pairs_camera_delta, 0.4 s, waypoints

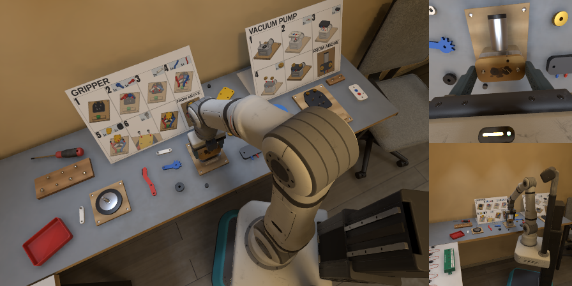R -21 23 858, 3 47 88, 91 -39 17, 81. Base. Camera 1651, -3 -47 -88

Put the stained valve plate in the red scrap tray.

position x=-1 y=-12 z=-22 rotation rx=+0.0 ry=+0.1 rz=+0.0 grip=-9 | base forward=+0 left=+0 turn_left=+0.0
